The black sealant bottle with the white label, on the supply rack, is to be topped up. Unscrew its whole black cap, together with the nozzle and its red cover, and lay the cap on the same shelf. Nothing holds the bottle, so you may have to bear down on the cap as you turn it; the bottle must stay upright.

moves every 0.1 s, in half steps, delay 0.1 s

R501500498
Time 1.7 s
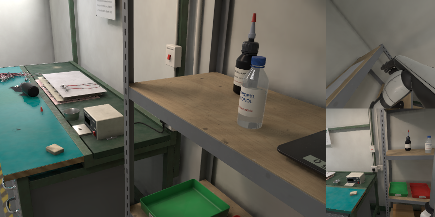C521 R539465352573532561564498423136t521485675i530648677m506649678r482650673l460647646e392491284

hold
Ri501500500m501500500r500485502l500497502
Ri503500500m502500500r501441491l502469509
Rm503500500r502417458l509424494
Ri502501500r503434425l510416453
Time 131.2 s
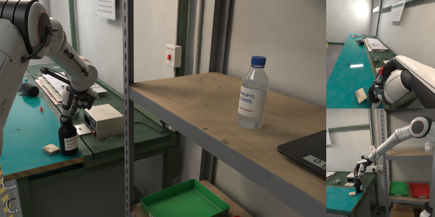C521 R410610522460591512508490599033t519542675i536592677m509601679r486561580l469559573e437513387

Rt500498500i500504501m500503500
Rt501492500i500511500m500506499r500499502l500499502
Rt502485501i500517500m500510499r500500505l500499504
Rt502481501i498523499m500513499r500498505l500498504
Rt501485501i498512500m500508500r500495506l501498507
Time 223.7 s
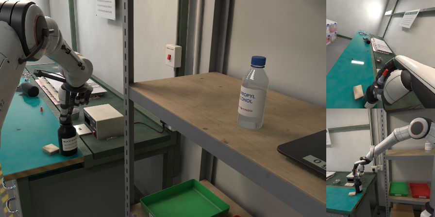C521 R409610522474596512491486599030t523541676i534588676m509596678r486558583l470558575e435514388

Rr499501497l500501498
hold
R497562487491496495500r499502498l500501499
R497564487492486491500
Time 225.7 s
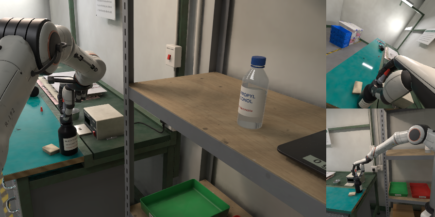C521 R410610523478597514460478589029t529542675i534590677m508595678r486560582l469559574e439518390

R503562484497516500500r500499504l501499504
R503560487494506495500
Rr500499503l500500502
hold
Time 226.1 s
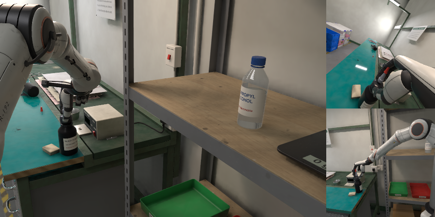C521 R409610522476595519470474592031t526542676i534591677m509597678r486558587l470557579e438515388

R502558491
R499552492484502494500
R496546492474504494500
R496544492470506493500
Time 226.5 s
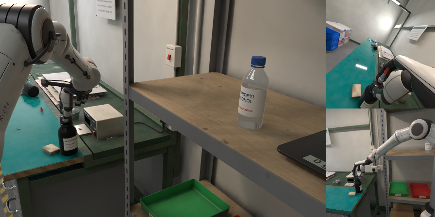C521 R409610522476596515471479593031t525541676i534590677m509597678r486558588l469557579e438517389

R499546492472506493500t497505499i499498500m500493499
R502548488479504493500t498507498r500500499
R501550486t499508498i499498500m500493499l501500499
Rt499509497r500501498
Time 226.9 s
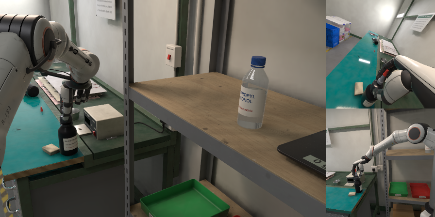C521 R409610523478597504474490596031t523540676i534589676m509596678r486558588l469557579e437520391

Rt499510497i499498500m500492498
R501548483t500511497i498497500l500500499
R500536487493502496500t500512497r500500499
R499520489495502496500t500513497i498496500m500491498r499500498l500500499
R499508492495502496500
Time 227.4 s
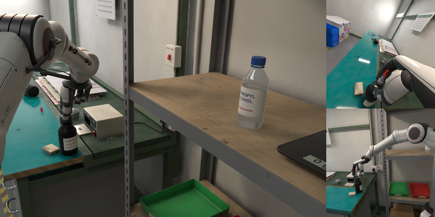C521 R409610523478597505475489596031t522540676i534589676m509595678r486559586l469557578e436519390

R499500494t500511497m500493498
R501498493t500503499i500499499m500498499r501500500
R501498493t500499500i500501500m500501500r501500501
R501498496t500498500i500502500m500501500
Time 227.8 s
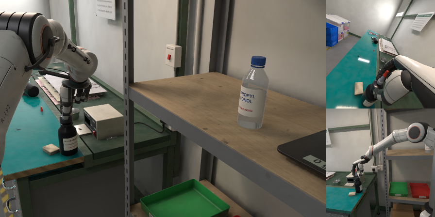C521 R409609523479598504475491596032t522539676i534589677m508596678r486558585l469557577e436518390

Rt500498500i500502500m500502500
Rt500497500i500503500m500502500
Rt500494500i500509500m500506500r500500501l500500502
Rt500489501i500517501m500512500r499500503
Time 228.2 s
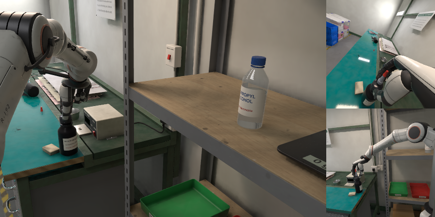C521 R409609523479598503475491597037t522536676i534592677m508598678r486558586l469557577e436519390

Rt500490501i500516501m500511500l500500504
Ri500508501m500505500r500500503l500500502
Rm501500500r500500503l500500502
Rr500500503l501500502
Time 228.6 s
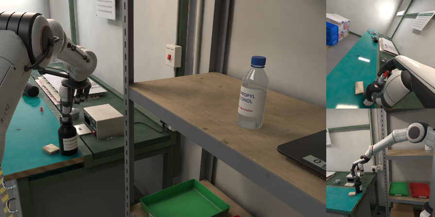C521 R409609523480598503475492597062t522526677i534608678m509610678r486558589l469557581e436519390

Rm500499500r500500503
Rr500499502l501499502
Rr500499502
Rt499500500
Rl500500501
Rt500498500i500501500m500501500
R501500496507494498500
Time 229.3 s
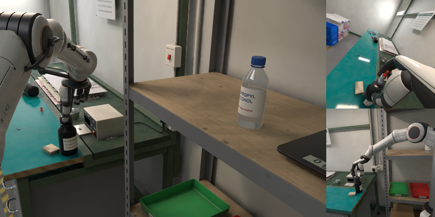C521 R409609523480598503475492597062t521525677i534608678m509609678r486557594l469556585e436519390

R502504494515486497500i500502500m500502500
R501508493521482497500m500501500
R501514493522480495500
R501518493522478495500
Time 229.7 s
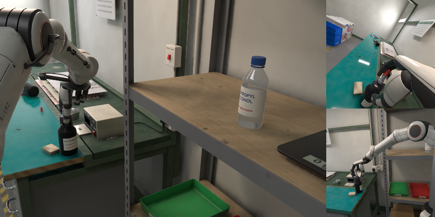C521 R409611522481597513465481592065t522523677i534610678m509610678r486557594l469556585e437516389

R502518494521478497500
R501516496518482497500
R501512496515488497500
R501508496508494499500
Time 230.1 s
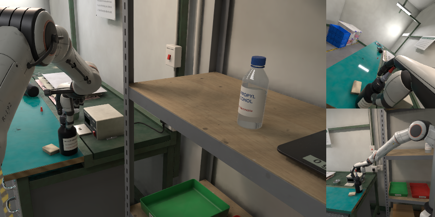C521 R408614522482595525451469582065t522523677i534610678m509610678r486557594l469556585e439517389

hold
R503498497
hold
Rt500504500i500497500m500497500
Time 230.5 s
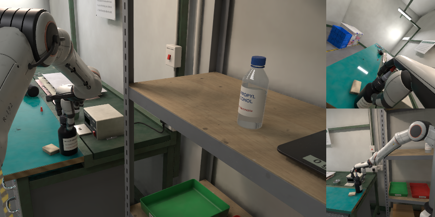C521 R409615522481595527450468580065t522523677i534610678m509610678r486557594l469556585e439517389

R500500497502498501500t500506500i500495500m500495500
R501502496505498504500t500508500i500493500m500493500
Rt500511500i500489500m500490500
Rt500512500i500488500m500488500
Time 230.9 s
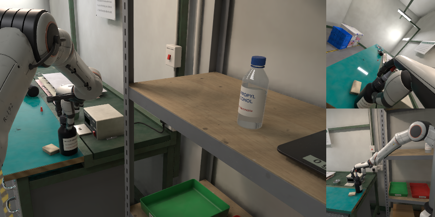C521 R409616522480594528449466579052t522530677i534604678m509604678r486557594l469556585e439517389

Rt500501499i500500499m500500499
Rt500507497i499499499m500499498r500500497l501500498
Rt501518495i499494498m500494497r500500496l501500496
Rt502523494i498489498m500489497r500500496
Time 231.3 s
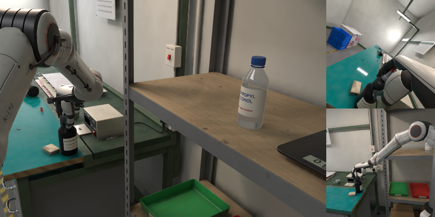C521 R409616522480594528449465579042t522537676i534599678m509601677r486557592l470556583e439517389

R501502496505500504500r500500496l501501496
R502508494511500506500t502523494i498487497m499486496r500500496l501501496
R504512493512500507500r500501496
R502514494514500509500i499486497r500501496l500501497
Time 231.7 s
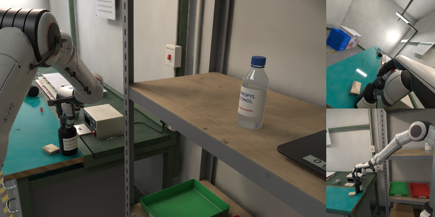C521 R409616522477592532450461577039t522539675i533599678m508600678r486557587l470557578e440517389

R503514497509500508500r500501496l500501497
hold
Rr499501497l500501497
hold
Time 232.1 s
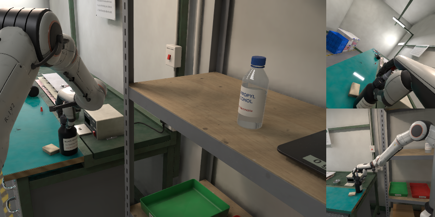C521 R409616522475590536452456576039t522539675i534599678m508600678r486558582l470558575e441517389

R498514499505500504500t502521495m500485495r499502498l500501498
R498514496511498506500
R499514494515498510500
R499516494518500512500r500502499
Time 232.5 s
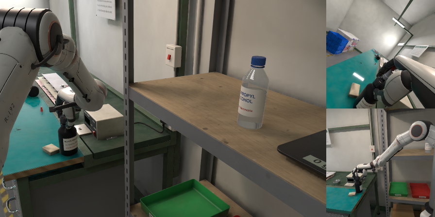C521 R409616521473589538452453574039t521539675i534599678m508600678r486560580l469559572e441517389

R500516497520500514500t502523494i498486497m501486496
hold
hold
hold
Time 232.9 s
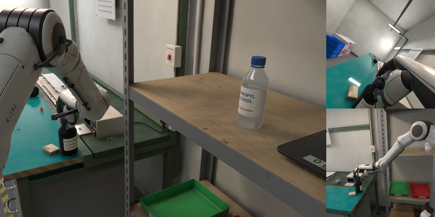C521 R410616521470585544455447572040t522539675i535600678m509601679r486561580l469559572e442517389

hold
R492512504498498499500
R492506506486498491500
R492502506483500489500
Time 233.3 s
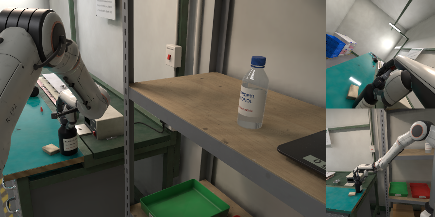C521 R409616521472588539453452574039t522540675i535600679m509601679r486561580l469559572e441517389

R497496503485500490500t502516496i498489497m500488496
R499492502489500494500t501505499i499497499m500496499
R502492501t500501500i500501501m500501501
R501492498498500499500t500500499i500502501m500502501
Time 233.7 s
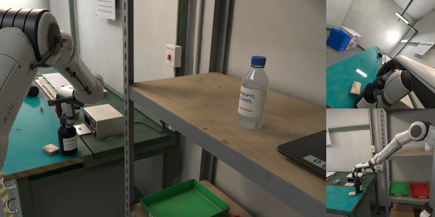C521 R408616522478593529450464579040t522538676i535599678m509600678r486561580l469559572e440517389

R501492498497502497500t500502499m500501500
R500486500493508499500t500501500m500501500
R502480501489516504500t500500499i500502500m500502500
R500478500485520506500t500493500i500509499m500508499r500499502l500499502
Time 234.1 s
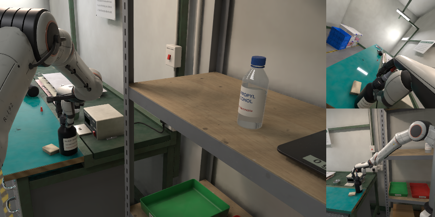C521 R409614522479595525455468584044t521537676i535601679m509603679r486561580l469559572e439516389

R500484500482522506500t500496500i499503499m500501499r500500504
R502488501482524506500t500491501i499504500m500503500r500500505l501496504
R503488500482524506500i499501500m500501500r500500505l501498506
R501486498485522506500m500501500r500497508l501499504
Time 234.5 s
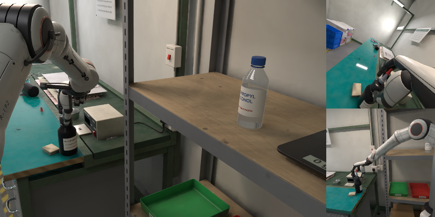C521 R409611522479596516470478593057t521529676i534607678m509607678r486561584l469556576e437515388

R500488500486518504500r500496505l501500503
R500490500489516504500r500498505l500500502
R501494498490512502500l500500502
R503496497494506501500i500499500r500500503l500500502
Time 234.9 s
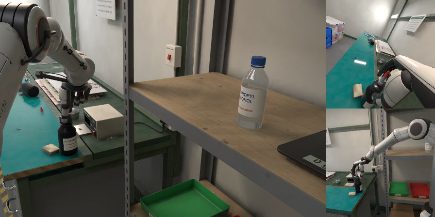C521 R409610522477597510484487598060t521526676i534608678m509608678r486557592l469556580e435515388

Rl501500502
Rl501500503
hold
R500498497501498498500t500502501i500497500m500497500
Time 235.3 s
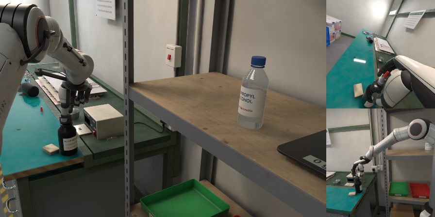C521 R409609522477597508486488598060t521526676i534607678m509608678r486557594l470556584e435515388

R500500497504488493500t500504501i500495500m500495500
R500500497505478488500t500505500m500495500
R500500497504484493500t500506499i500496499m500497499r500500499
Rt500501500i500499500m500499500r500500499
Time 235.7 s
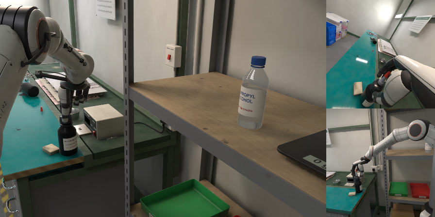C521 R408610522482598508474487596048t521532676i534601678m509602678r486557594l470556584e435516389

Ri500501500r499500500
R503496497500500500500t500501500i500499500m500498500r500500501
Rt500508500i500492500m500492500
Rt500512500i500489500m500488500
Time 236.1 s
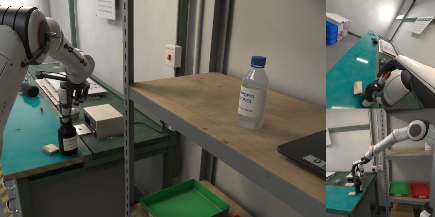C521 R409610522482598508474487596044t521534677i534599678m509599678r486557594l470556584e435516389

Rt500502500i499500500m500499500r500500499
Rt501508498i499500499m500498498r500500497l500500498
Rt502519494i499495498m500493496r500500496l501500496
R500502497t502524493i499489497m500488495r500500496
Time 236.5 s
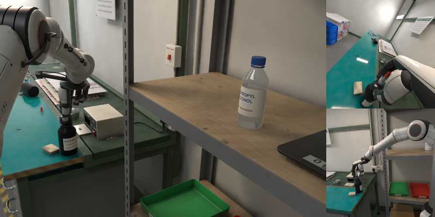C521 R409610522482598508474487596035t522540676i533596677m509597678r486557592l470556582e435516389

R499516494t502521493r500500496l501501496
R500532490t501523493i498487497m499485495r500500496l501501496
R502546488r500500496
R500558487t502524493i499488497m500486496r500501496l500501497
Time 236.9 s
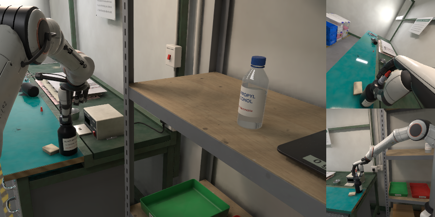C521 R409611522482598510474485595034t522541675i533595677m508597677r486557586l470557577e435516389

R500558487r499501496l500501497
hold
Rr499501497l500501497
hold
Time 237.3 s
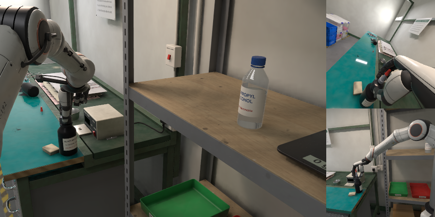C521 R409612522481598511474484595034t524542675i535596677m509597677r486558582l470558574e436516389

R498550490r500502498l500501498
R498534493
R498518496
R498506499r499502499
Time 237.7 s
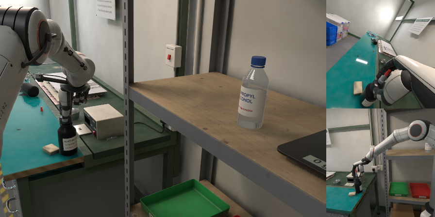C521 R409611522482598509474486596034t524541675i535596677m509597677r486559580l469559572e435517389

R498498499t500517496i498490498m500490497r500501499
R500496497t500506499i499497500m500497499
Rt500501500i500502500m500501500r500499500
Rt500500499i501502500m500502500
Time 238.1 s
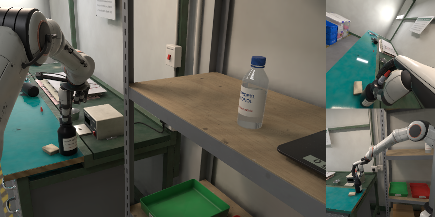C521 R409611522482598508474487596037t523539676i534597678m509598678r486560580l469559572e435517389

Rt500499499i500503500m500502500
Rt500498500i500503500m500502500
Rt500494500i500506500m500506500r500499502l500499502
Rt499491501i500506500m500506500r500497504
Rt499492501i499505500r500498508l500499506
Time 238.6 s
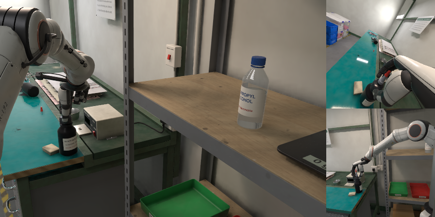C521 R409611522482598508474487596046t523535675i535602678m509603678r486559581l469558573e435517389

Rt499494501m500502500l501499504
R501498498r500500504l501498507
R500502500493494496500r500500503l501498505
R497508503487488494500t499500500i500499500m500499500r500500503l501499505
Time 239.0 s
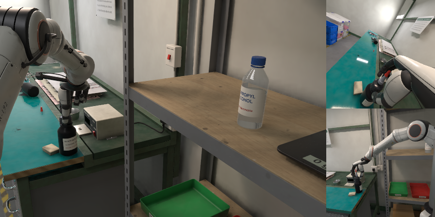C521 R408611522482598507473488596057t522527676i534606678m509606678r486557589l469556580e435518390

R497512503485488493500r500500503
R499510502488492493500r500500503l501500502
R500504500493496496500
hold
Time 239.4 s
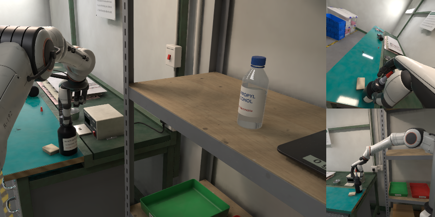C521 R408613523488599496466499594056t521527676i534605678m509605678r486557593l470556584e435528395

hold
hold
Rt500505500i500496500m500495500
Rt500511500i500490500m500489500
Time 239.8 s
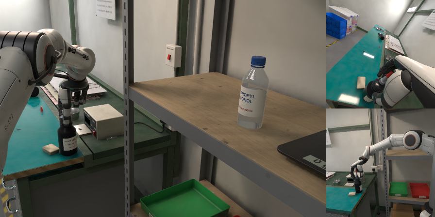C521 R408614523487599495466500594050t521530676i534602678m509602678r486557593l470556585e435528395

Rt500511500i500489500m500488500
Rt500510500i500489500m500494500
R501498496t501503499i500501500m500499499
Rt502514496i499498498m500494497r500501497l500501497
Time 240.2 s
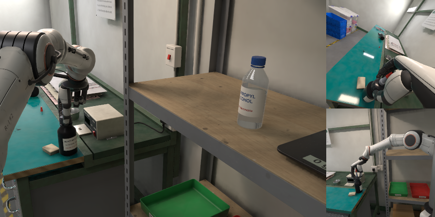C521 R408613523487599496466500594040t521535677i534596678m509597678r486557593l470556585e435528395

Rt502522493i498493497m499490495r500500496l501500496
Rt501516496i499493498m499491497r500500496l501501496
Rt501517495i499492498m500490496r500500496l501501496
Rt501520495i499490498m500488496r500500496
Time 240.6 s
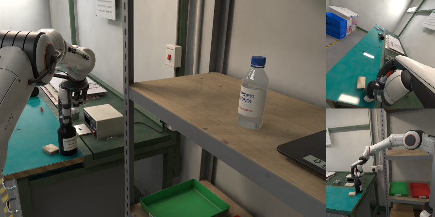C521 R408614523487599495466500594038t522538676i534597677m508597677r486557588l470557580e435528395

Rt501523494i499489498m500487496r500501496l500500497
Rr500501496l500501497
Rt501524493i498488497m500486495r500501496l500501497
R503498497502500501500r499501496l500501497
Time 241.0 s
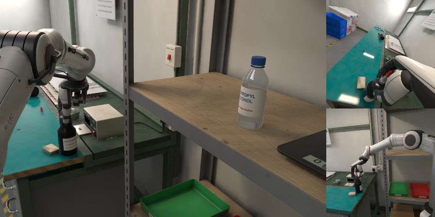C521 R408614523487599495466500594037t521538676i534596678m509597678r486558583l470558575e435528395

R505498497502500504500
R505498497502500507500r499502498l500501498
hold
hold
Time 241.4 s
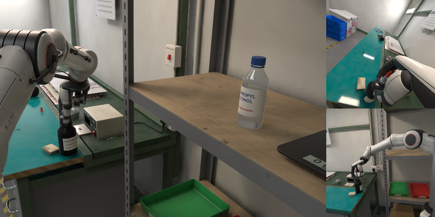C521 R408614523484599497466498594037t521538676i534596678m509597677r486559580l469559573e436527395

Rr500502499
hold
R503492497
R503484497
R501474496
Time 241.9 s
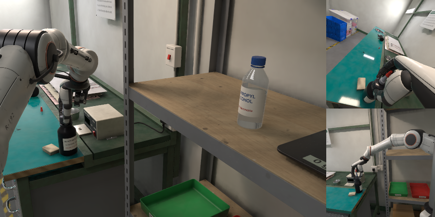C521 R408612523484599497466498594037t521538676i534596678m509597677r486561579l469559572e436526394

R501468496
R501468496
R500474497
R501482498
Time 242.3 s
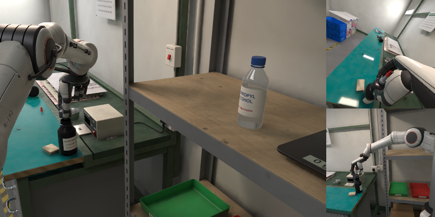C521 R408606523484599497466498594037t521538676i534596678m509597677r486561579l469559572e436524393

hold
hold
hold
R507476485499500504500
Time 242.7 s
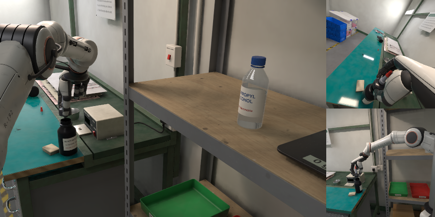C521 R409606523484599497466498594037t521538676i534596678m509597677r486561579l469559572e436524393

R516452472498504509500
R527438455500506516500
R533440439499506520500
R539446428499506523500
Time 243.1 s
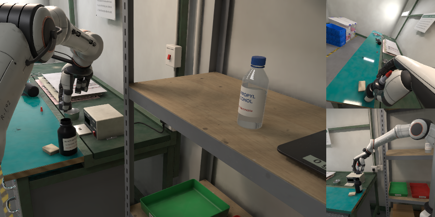C521 R414593512472596498471494595037t521538676i534596678m509597677r486561579l469559572e440510385

R541450419500506526500
R543454416501506527500
R545456415501504524500
R546460413499502523500
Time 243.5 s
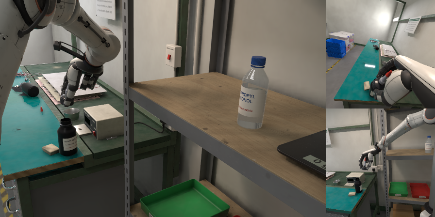C521 R422582495455589502477486596037t521538676i534596678m509597677r486561579l469559572e445495370

R546458416499502523500
R546456419499502520500
R547452422500502516500
R548450426500502513500
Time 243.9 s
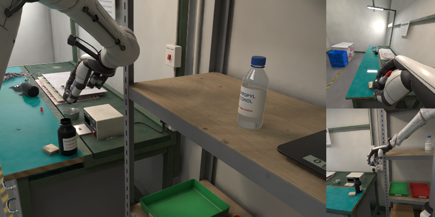C521 R430574480444583505482482597037t521538676i534596678m509597677r486561579l469559572e449486355

R553448430498502512500
R558446434498502509500
R561446439498502506500
R567448444496504502500
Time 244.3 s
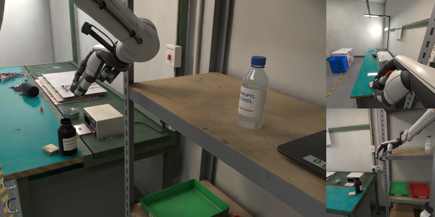C521 R442562466439579508487480597037t521538676i534596678m509597677r486561579l469559572e449480343

R575452450494506501500
R580456457496508499500
R585460466495510496500
R591466474495514493500
